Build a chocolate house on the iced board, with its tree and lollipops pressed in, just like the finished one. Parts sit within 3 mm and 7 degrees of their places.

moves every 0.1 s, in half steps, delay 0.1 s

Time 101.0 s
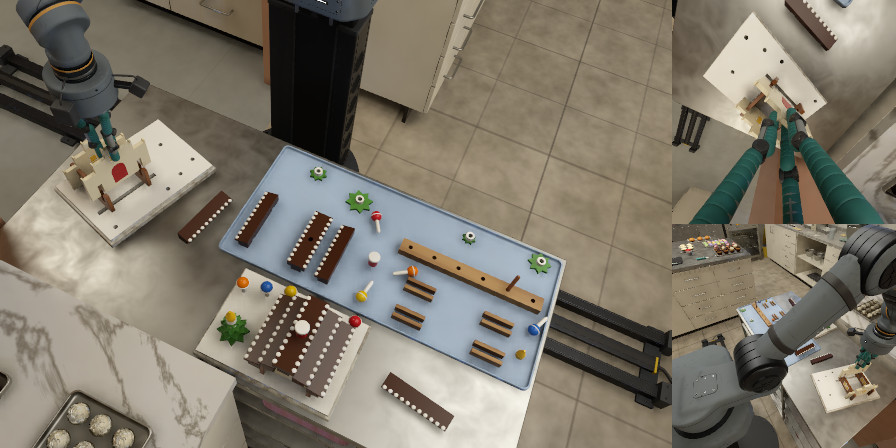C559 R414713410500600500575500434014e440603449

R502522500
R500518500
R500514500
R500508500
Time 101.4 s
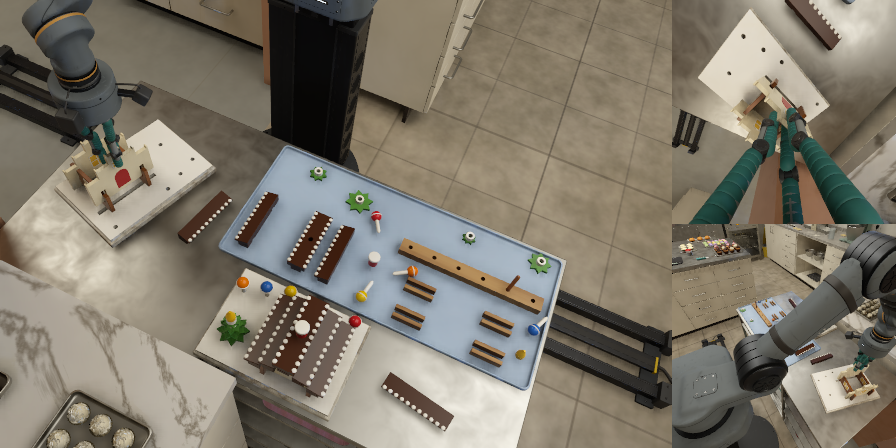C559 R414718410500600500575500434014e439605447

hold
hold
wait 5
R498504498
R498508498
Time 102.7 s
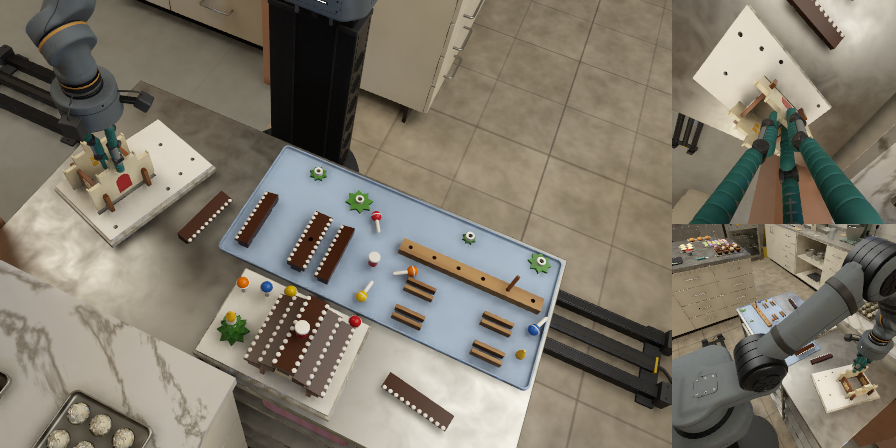C559 R414722410500600500575500434014e438607446

R500512500
R500510500
R500506500
hold
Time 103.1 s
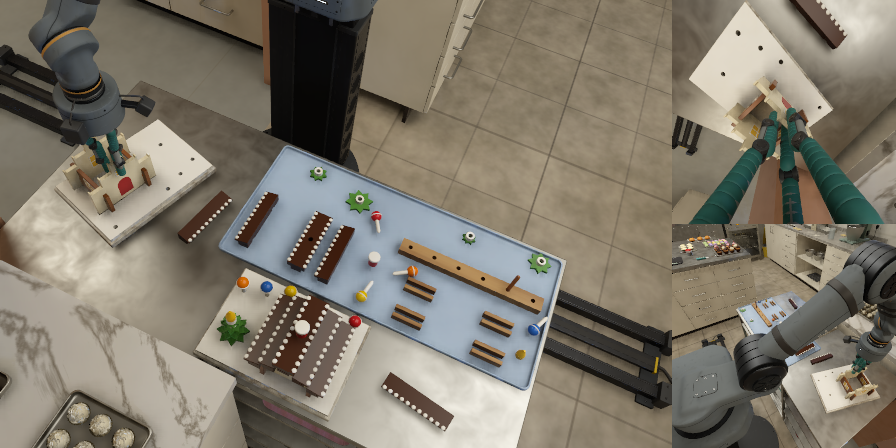C559 R414724410500600500575500434014e438609445

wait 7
R498500502
hold
R498502500
hold
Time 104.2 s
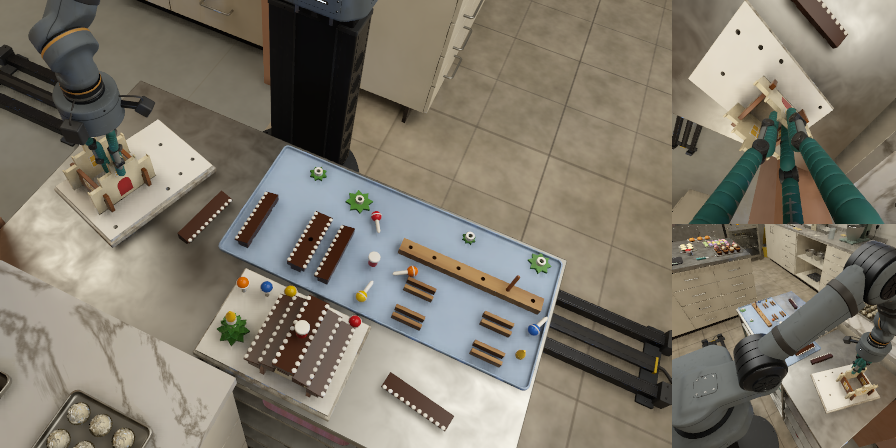C559 R414724410500600500575500434014e437609445

R500504500
hold
hold
hold
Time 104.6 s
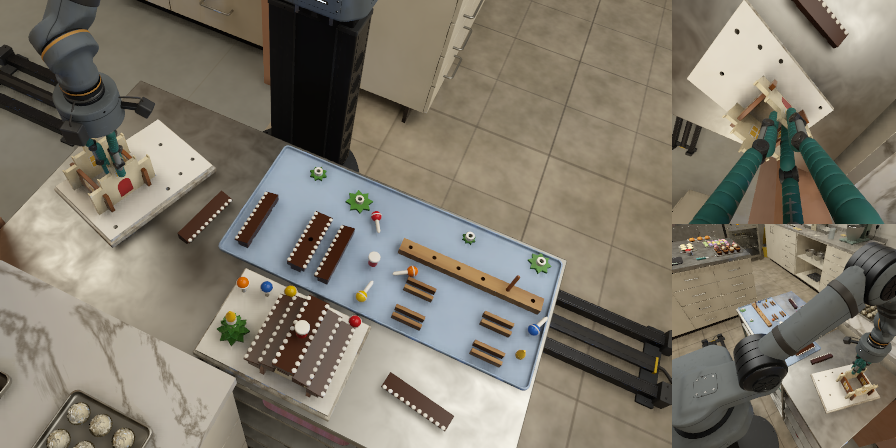C559 R414725410500600500575500434014e437609445

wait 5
R500502500
R500504500
R500506500
R500506500
R500506500
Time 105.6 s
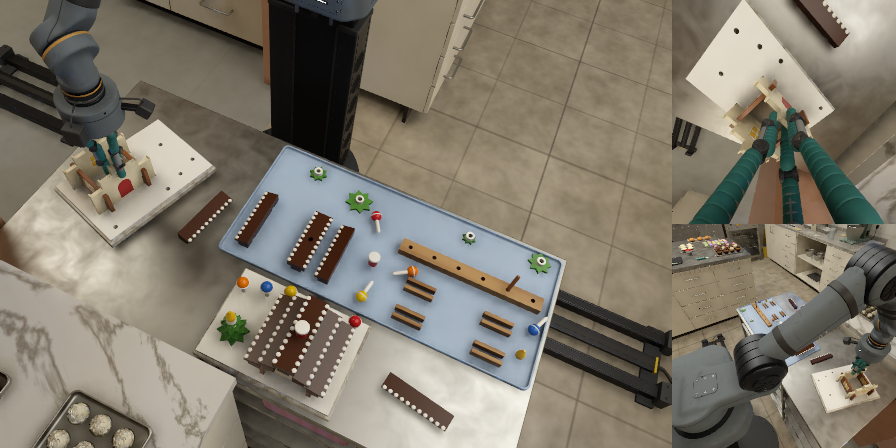C559 R414726410500600500575500434014e437610444

R500504500
R500504500
hold
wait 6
R500506500500500500515
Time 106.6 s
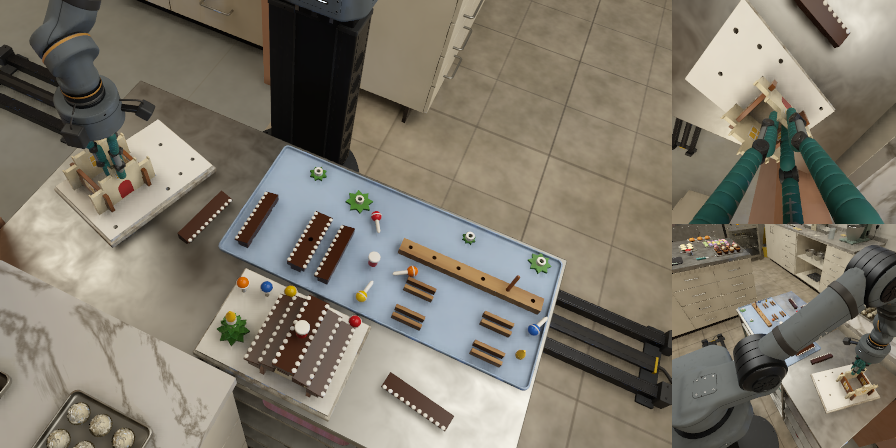C559 R414726410501600500575500434014e437610444

hold
hold
R500502500
hold
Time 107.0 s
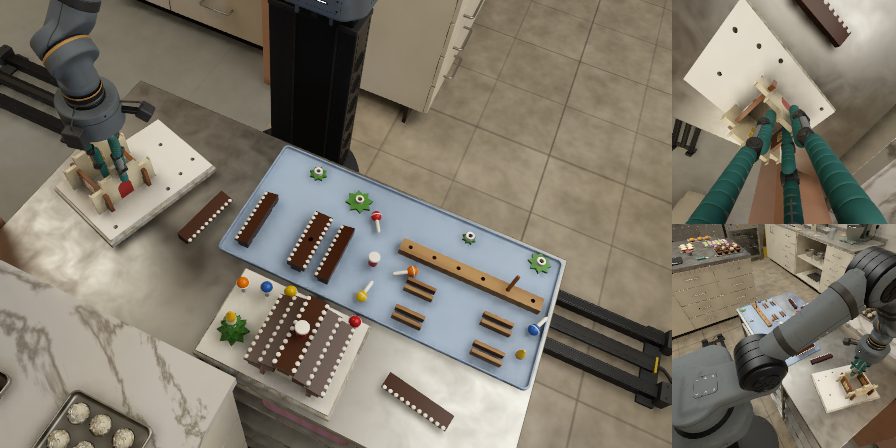C559 R414727410501600500575500434030e437611444

hold
hold
hold
R500490500500500500527
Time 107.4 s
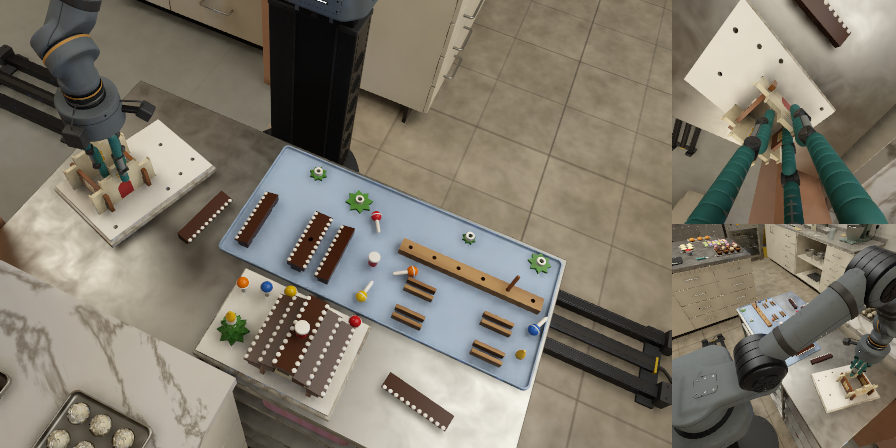C559 R414727410501600500575500434030e437610444

R500474500
R500456500
R502444500500504500500
R506446499500512500500
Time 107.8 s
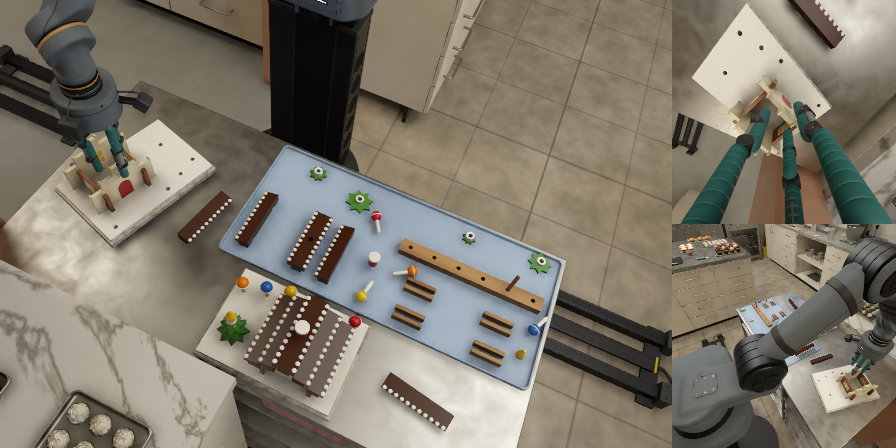C559 R414718410500600500574499433051e439605447

R514458499502518500500
R519476495502526500500
R524492492500532500500
R526500492500536500500
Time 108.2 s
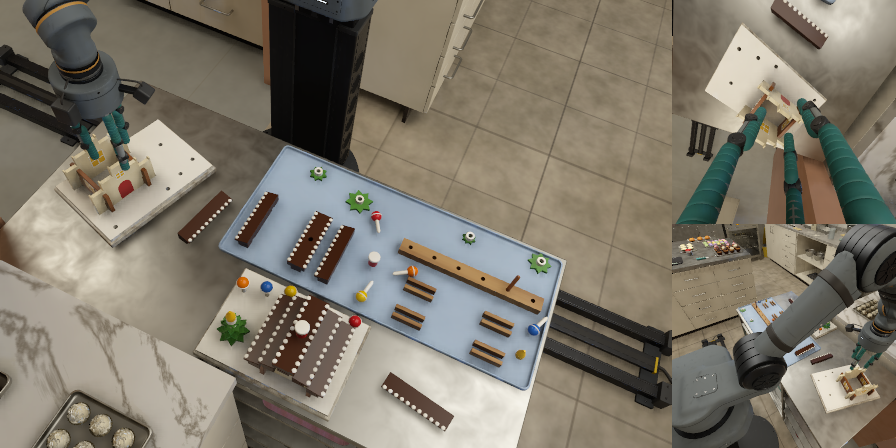C559 R417712409500600500563500422057e442602448

R526502492500538500500
R525502494500538500500
R527502495500536500500
R527500495500536500500
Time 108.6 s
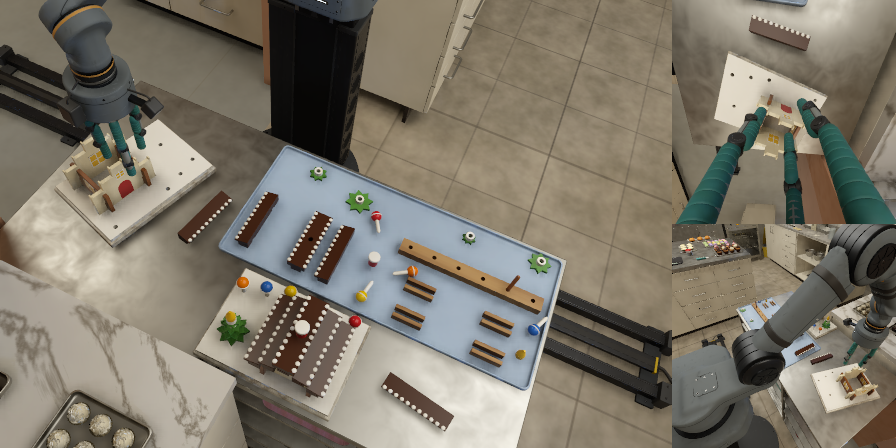C559 R424712408500600500535500407057e447600446

R525500494500536500500
R525502494500536500500
R525502494500536500500
R525500494500536500500
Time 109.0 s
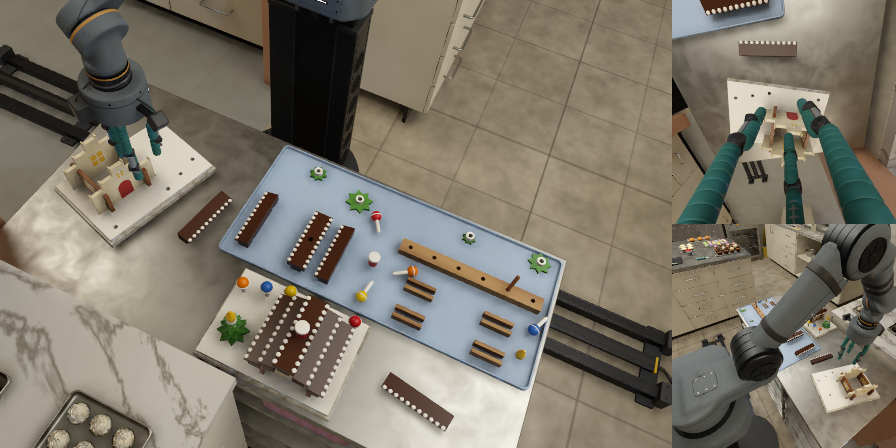C559 R428713407500600500512500401057e450600445

R527500495500536500500
R525502494500536500500
R525502494500536500500
R523504494502536500500
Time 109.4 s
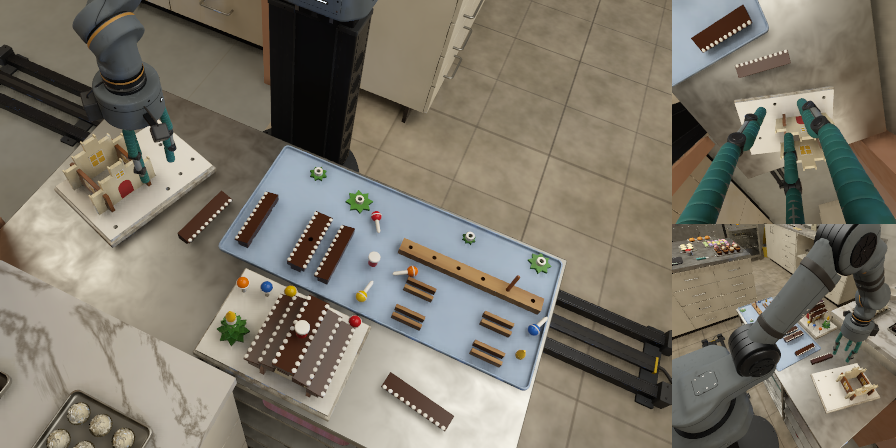C559 R434713406500600499484499401057e455599444

R521508494500536500500
R521512494500536500500
R519512495500536500500
R519510493500536500500
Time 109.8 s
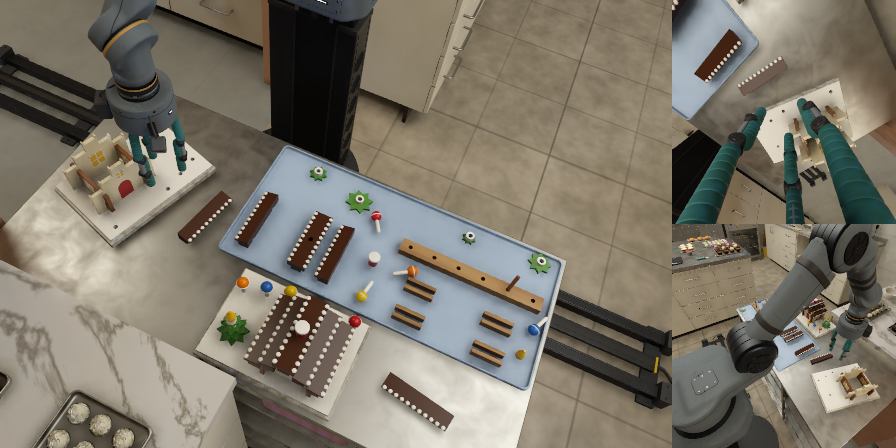C559 R439715404500600500455500411057e459600442

R519510493500536500500
R519510495500536500500
R519512495500536500500
R519512493500538500500
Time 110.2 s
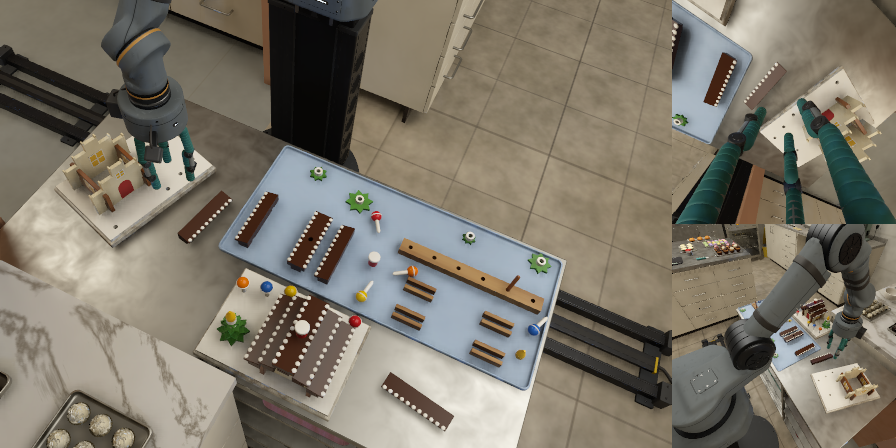C559 R443717403500600500432500427057e462601440

R518512493500538500500
R518510493500536500500
R518512493500536500500
R519512493500536500500
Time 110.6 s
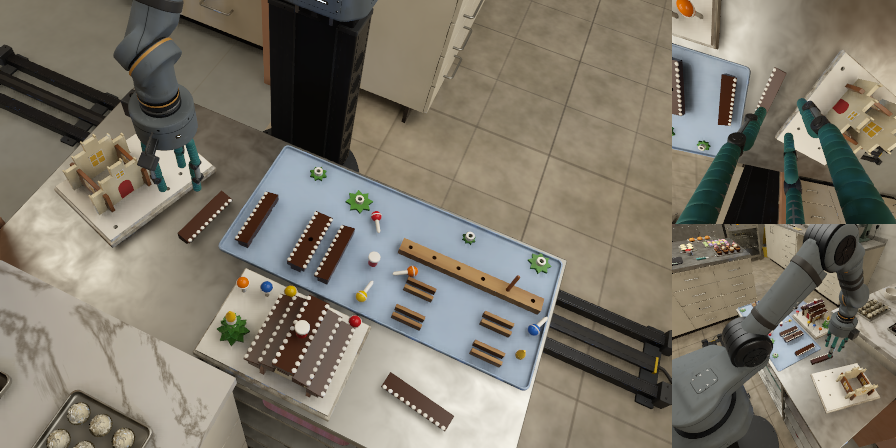C559 R447720402500600500414500449057e465603437

R521512494500536500500
R519510493500536500500
R520512491500536500500
R518512491500536502500
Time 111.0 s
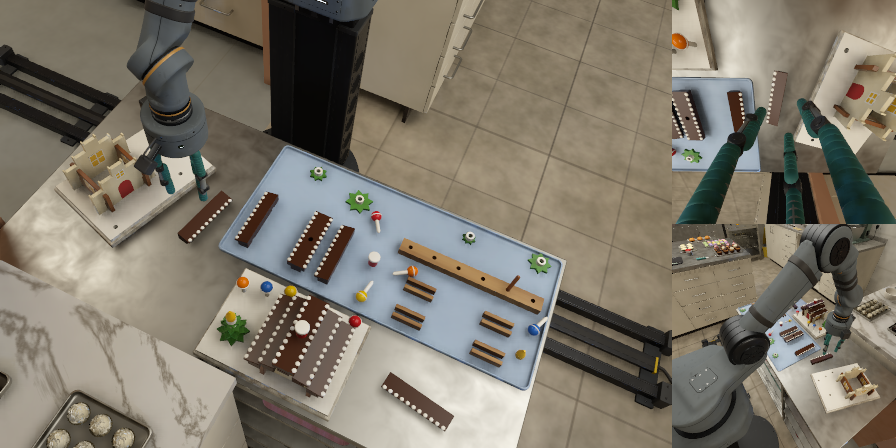C559 R452723400500600500403500474057e468605435

R518512491500536502500
R518512493498536500500
R515514495498536500500
R513518496500536500500
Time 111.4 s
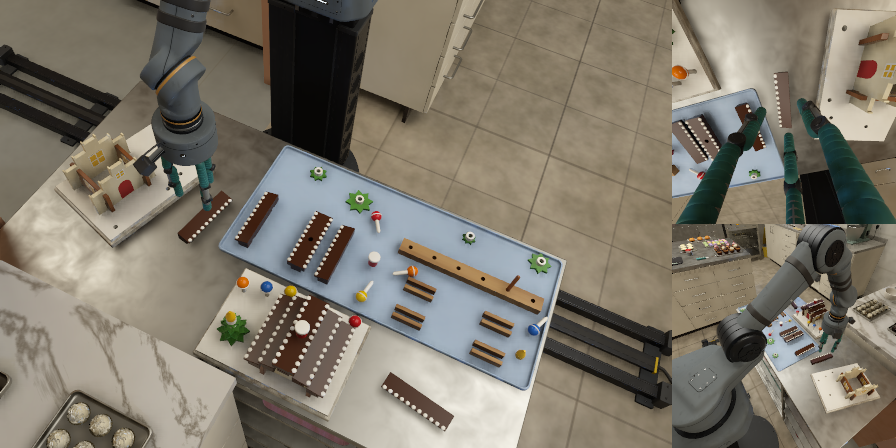C559 R456725398500600499400500501057e471606433

R509522497500536500500
R507526497500536500500
R504528499500536500500
R502530500500536500500
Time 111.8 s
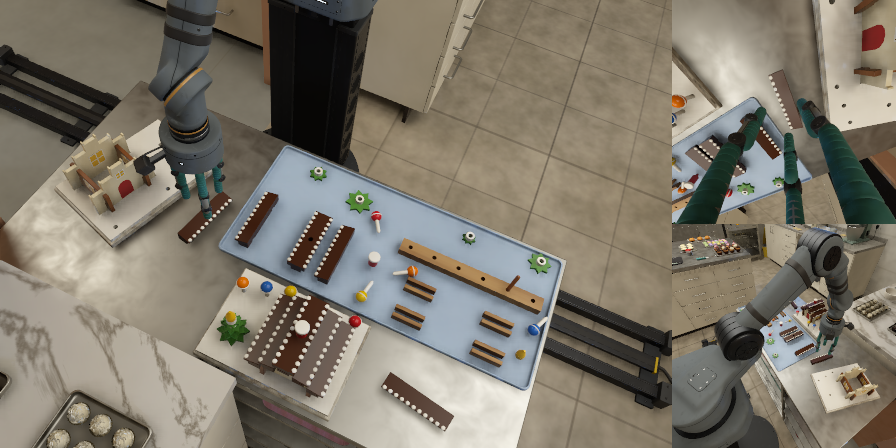C559 R457730398500600500403500525057e471609432

R500530498500536500500e509528494
R500526498500534500500e526540505
R502522500500528500500e537550519
R502516502500520502500e536546523
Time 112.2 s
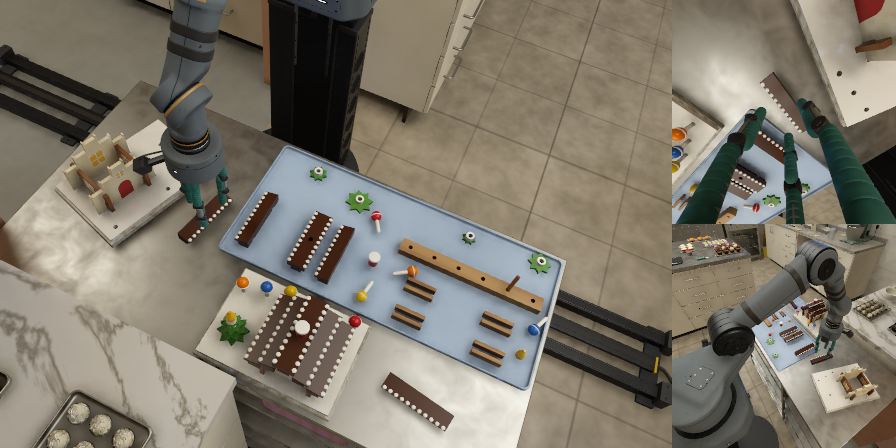C559 R457736398501600500413501550057e474616431

R500510502500512502500e527532519
R498506502500506502500
hold
hold
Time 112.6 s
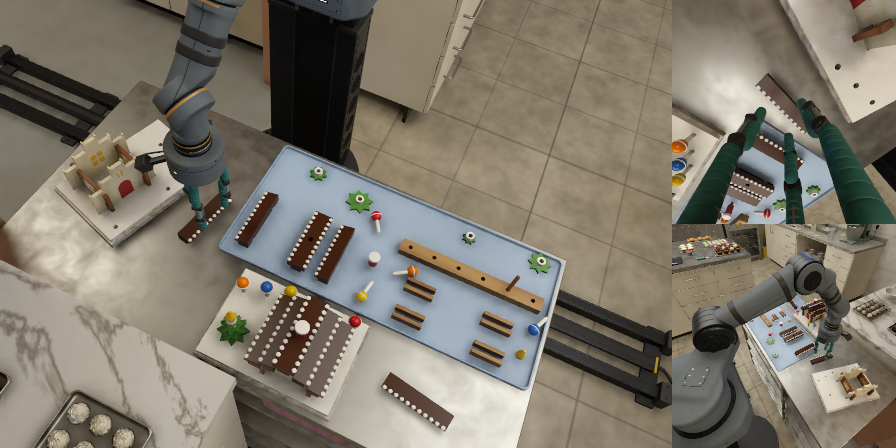C559 R457738398500600499418500557057e479623434

hold
hold
hold
hold
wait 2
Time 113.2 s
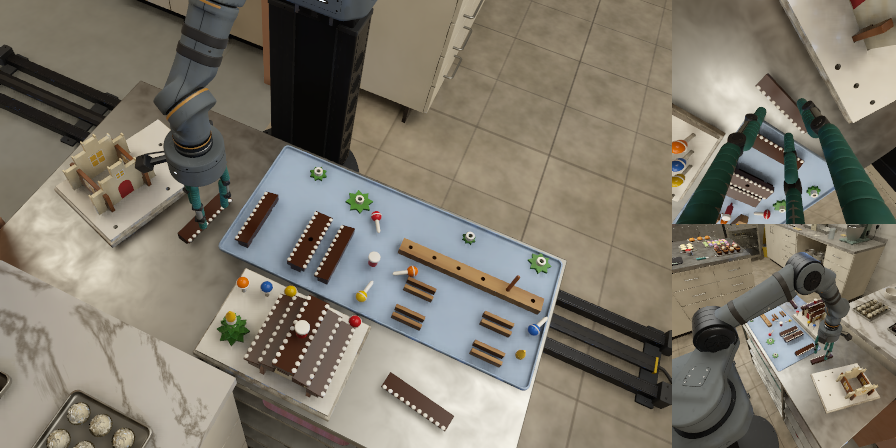C559 R457738398500600499418500557057e479623434

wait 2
R498506500
R498514502
R500522502e500520500
R500526500
R500528500
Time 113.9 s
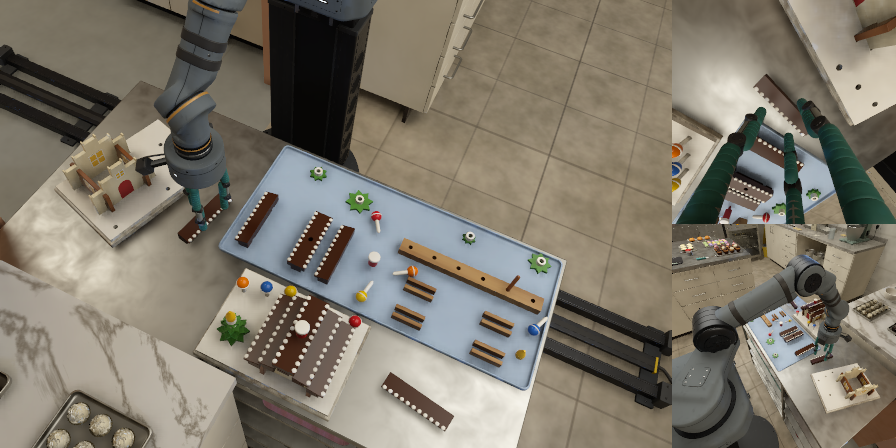C559 R457741398500600500418500557057e479625434

R498528498e500526498
R498524500
R500518502
R500510500
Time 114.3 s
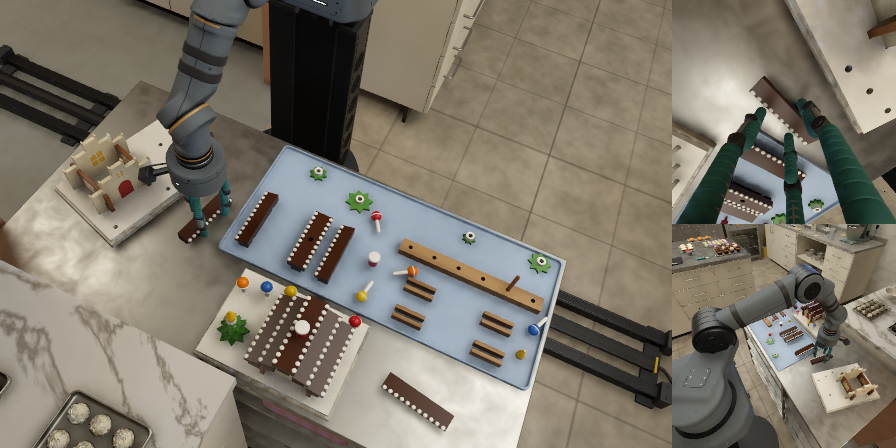C559 R457747398500600500418500557057e478631433

hold
hold
hold
R500498500500500500482
hold
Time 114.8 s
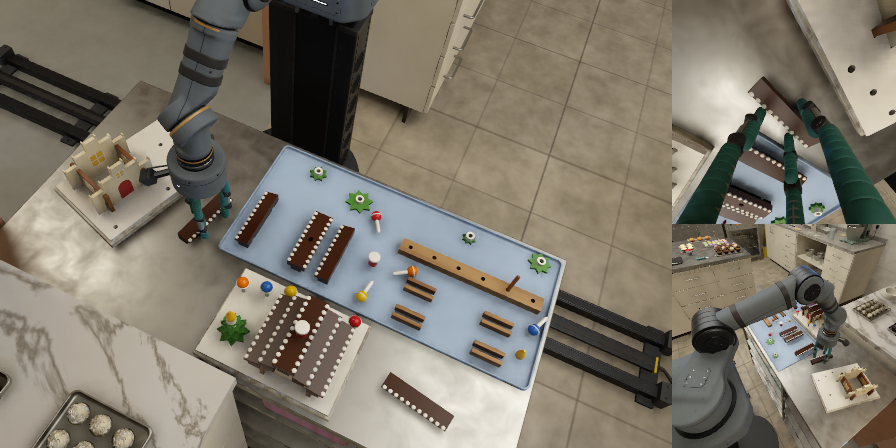C559 R457748398500600500418500557057e478632433

R500500500
hold
hold
hold
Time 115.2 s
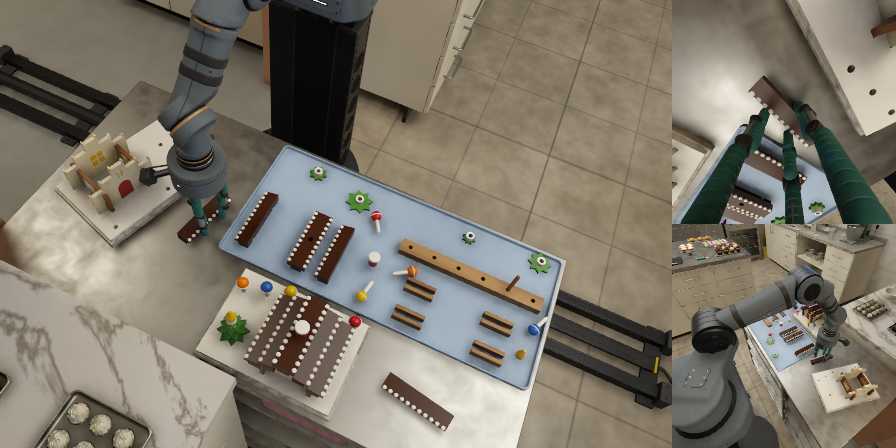C559 R457748398500600500418500557045e478632433

hold
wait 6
R500490500
R500476502
R498454502
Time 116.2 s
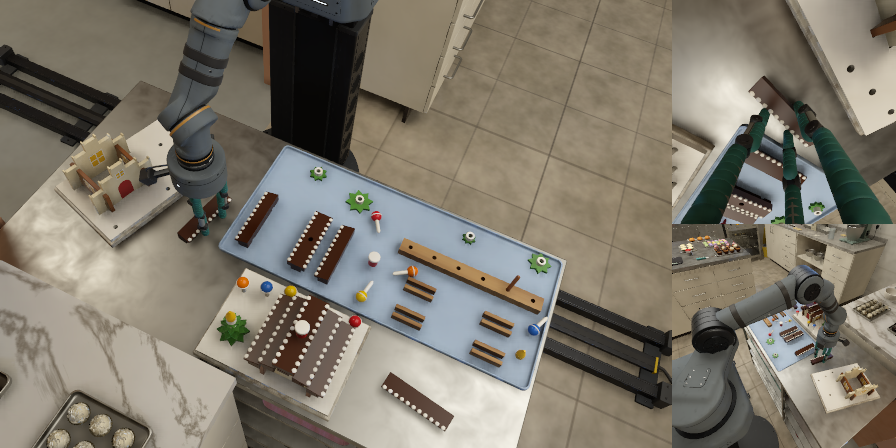C559 R457747398500600500418500557044e478631433

R496436501502496500500
R491436506502486500500
R485446514500476498500
R481458517500468498500
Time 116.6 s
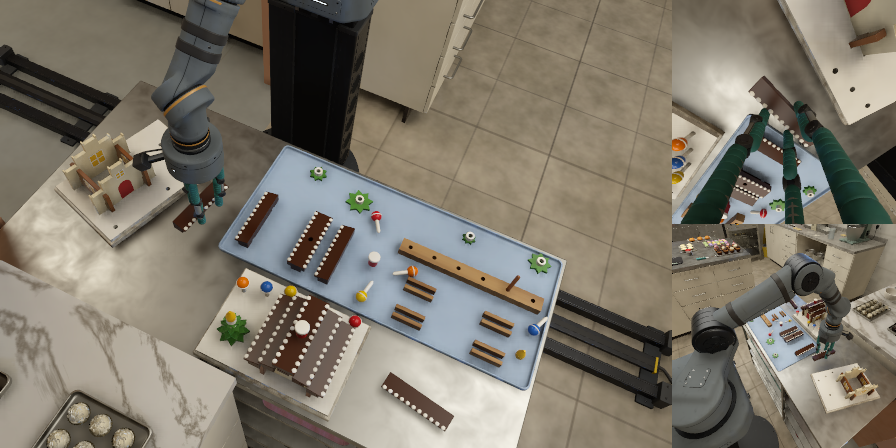C559 R456734399499600500414500551044e479620437

R479464516500466498500
R477468516502464500500
R476466518502464500500
R480466519500464500500
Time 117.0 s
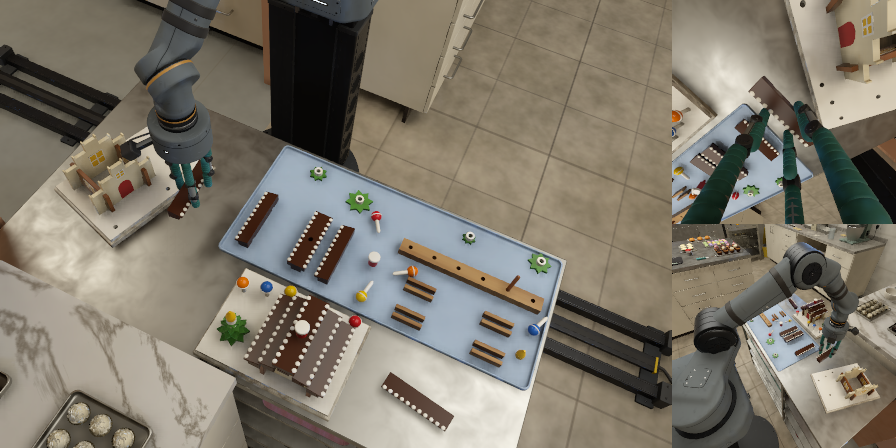C559 R451727402500600499405500530044e477615440

R478466518500464500500
R477466516500464500500
R477466516500464498500
R478468518500464498500
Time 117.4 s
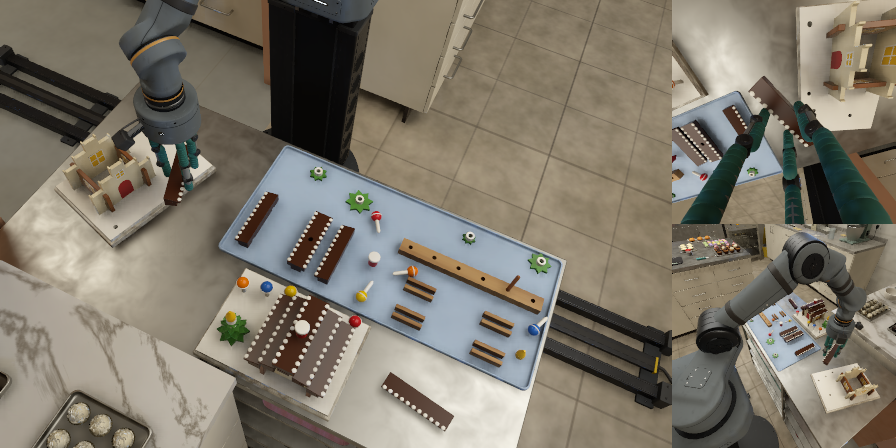C559 R446719407500600499400500499044e474608444

R476468520500466500500
R471474525500466500500
R466482530502464500500
R459492535502464500500
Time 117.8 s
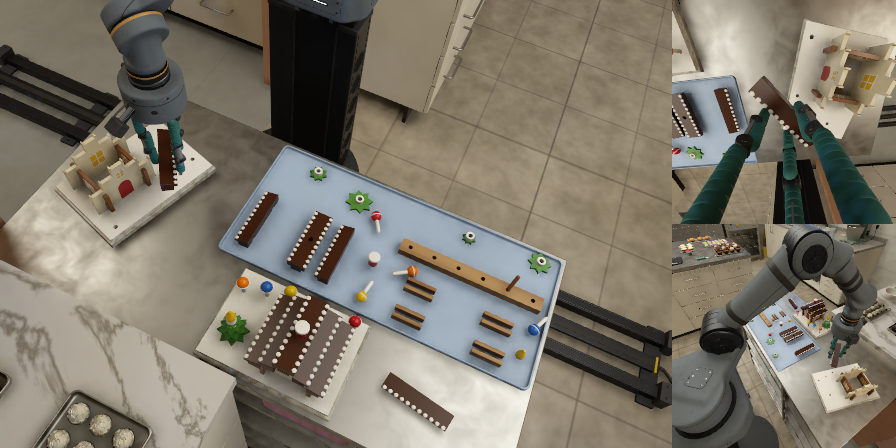C559 R440713412501600499404501473044e471604448

R454498538500464500500
R452500542500464498500
R450500542500464500500e468502519
R448500541500466500500
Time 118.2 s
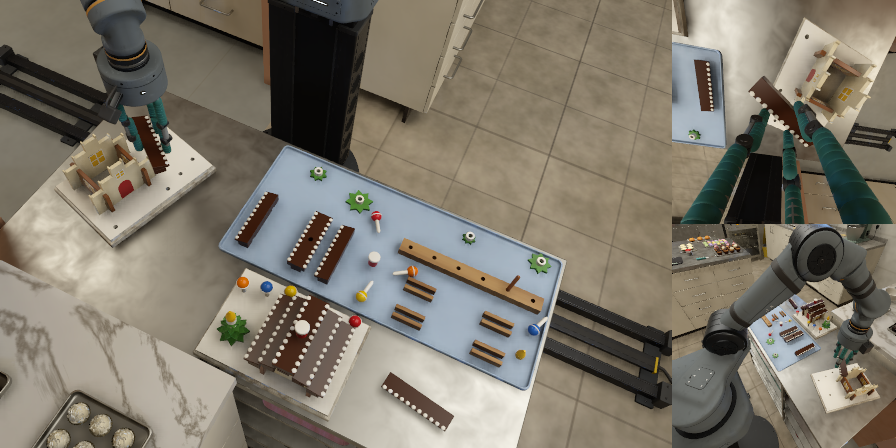C559 R432712419501600500413501451044e465603451

R450502540500466500500
R455512535500468500500
R464526528500474502500
R479548516502486502500
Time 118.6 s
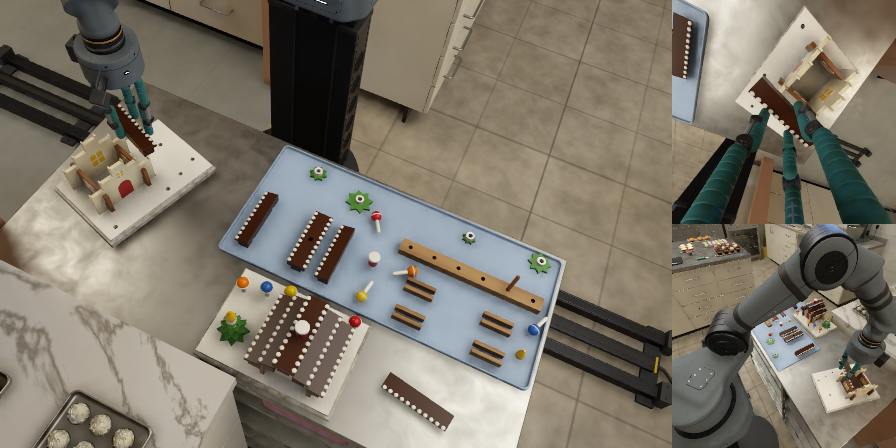C559 R420714428502600500430501429044e456604455

R491562504
R498552500500498500500
R500532500
R502514502
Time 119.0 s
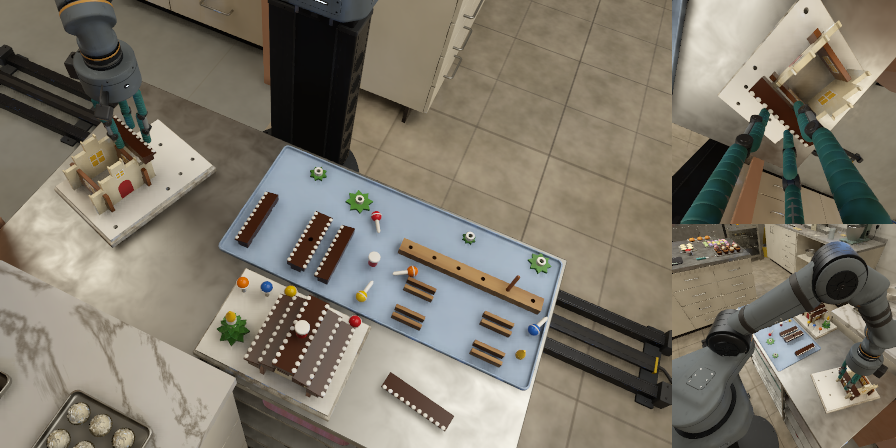C559 R418725429502600501434502425044e452611453

hold
hold
hold
hold
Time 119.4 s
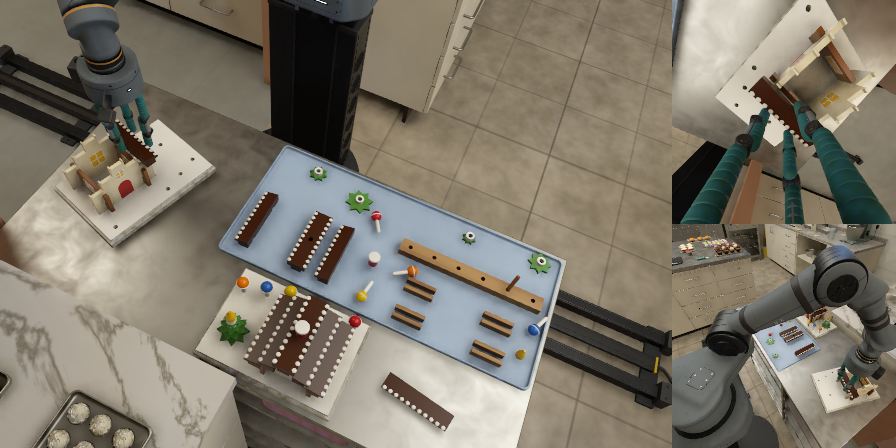C559 R418726430501600500434501425044e452611453

hold
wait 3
R496502497
R497504493
R497506493
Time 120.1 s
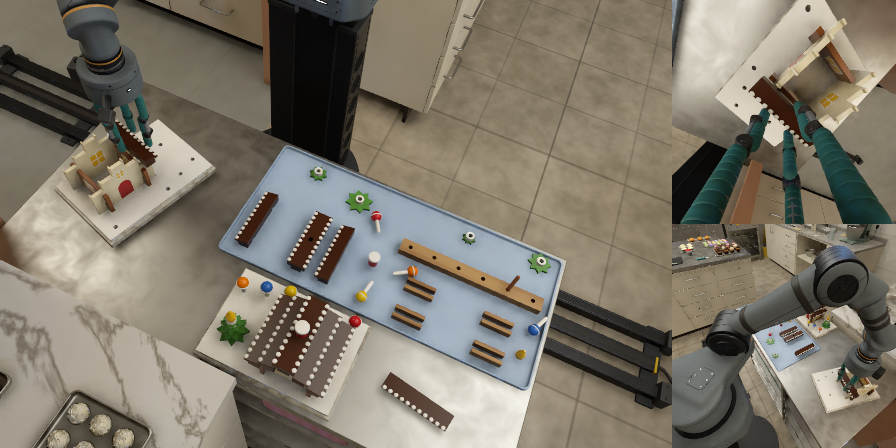C559 R418726429501600500433501425044e452611453

R499508494
hold
hold
hold
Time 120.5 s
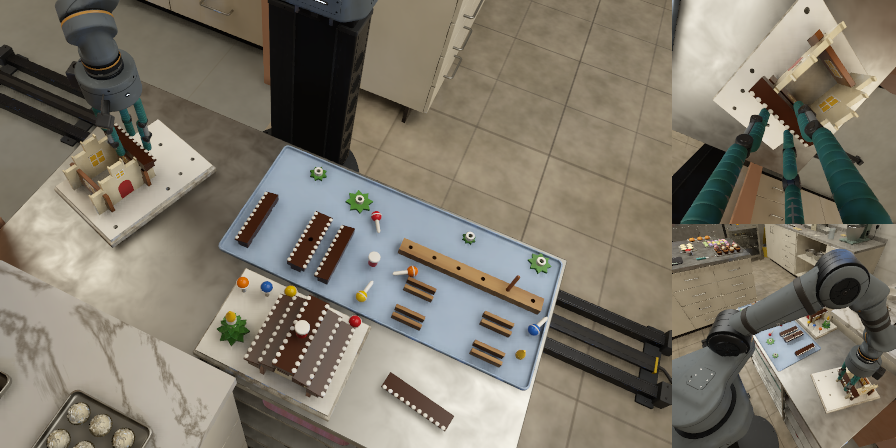C559 R418728428501600501433501425044e451612452

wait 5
R500502500
hold
R498504500
R498504502
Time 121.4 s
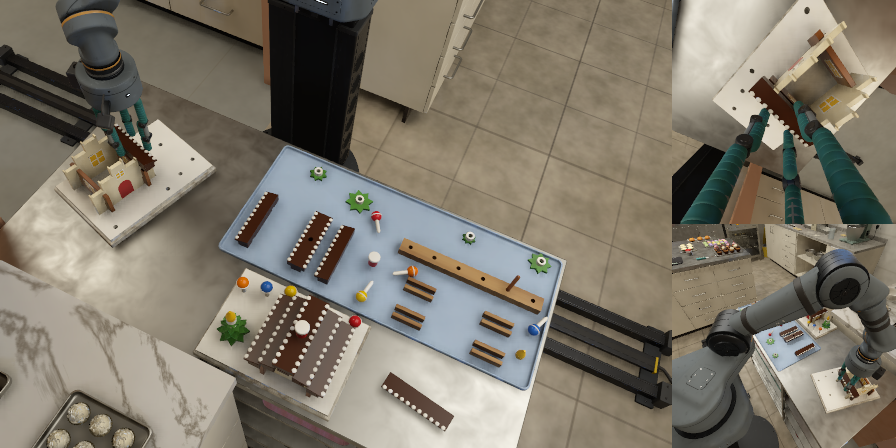C559 R418728428501600500433501425044e451613452

R500506500
R500508500
hold
hold
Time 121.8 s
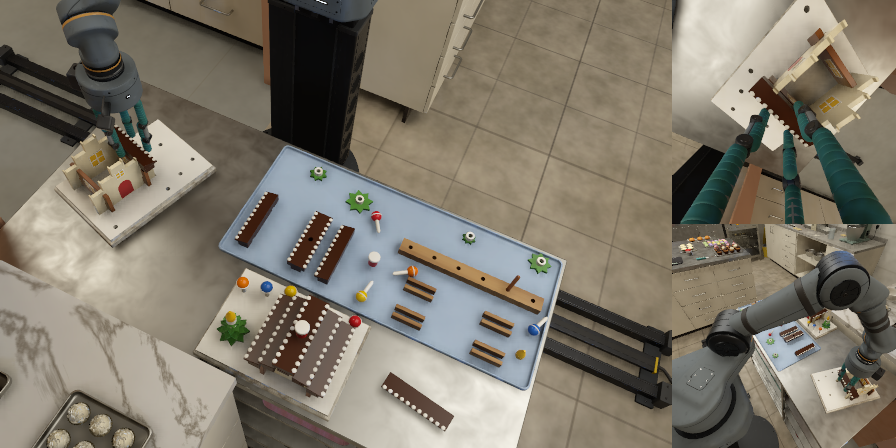C559 R418729428501600500434501425044e451613452

hold
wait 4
R500504500500500500515
R500504500500500500512
R500502500
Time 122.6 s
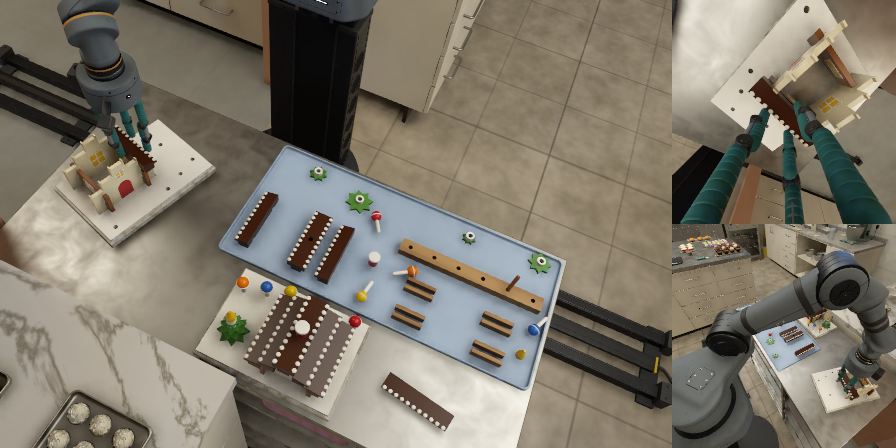C559 R418729428501600500434500425046e451613452

hold
hold
hold
hold
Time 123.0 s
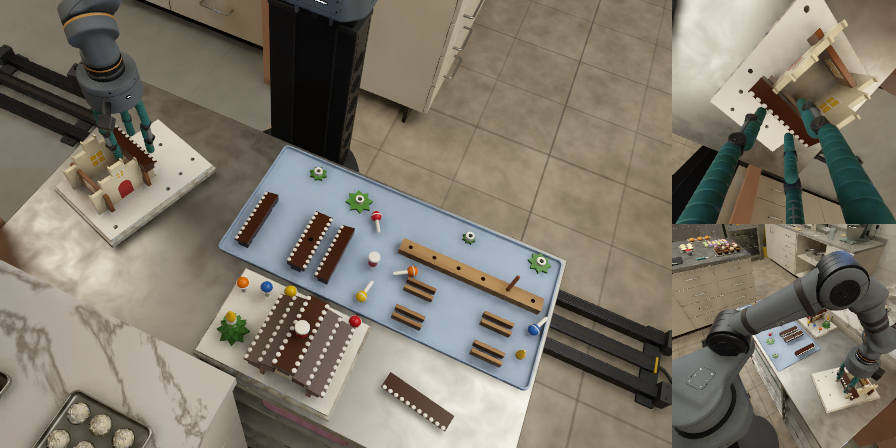C559 R417729428501600500434501425056e451613452

hold
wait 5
R500488500
R500474500
R500450500
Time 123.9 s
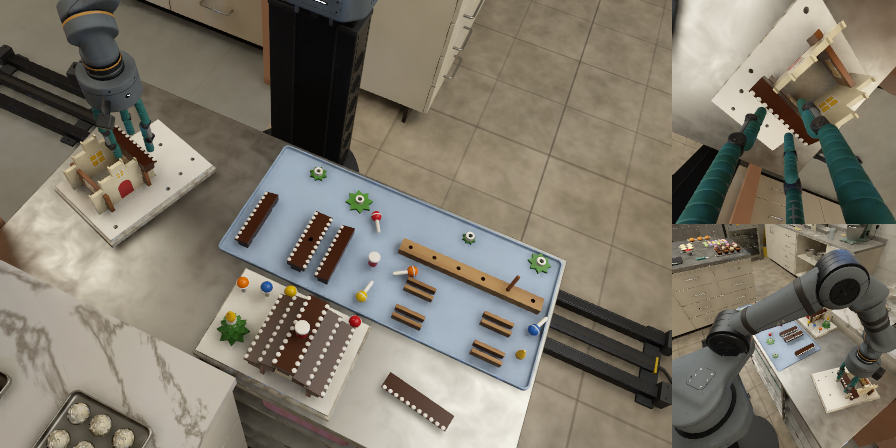C559 R417727428501600500434501425056e451613452

R502432502500498498500
R509432497500492498500
R518446493500486500500
R529472487500476500500
